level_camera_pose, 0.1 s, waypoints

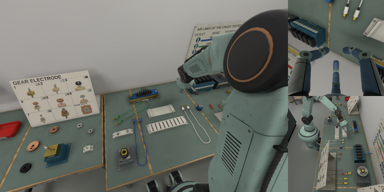R 262 482 544, 25 84 49, -97 24 7, 41, tips 0 -29 146, 25 15 146, -25 15 146. Base. Camera 650, 0 72 69, 100 0 0
R566621386525584549403524507041t500500500i500500500m500500500 B500500500

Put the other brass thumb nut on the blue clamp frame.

R576620385516587546407529478042m501500500
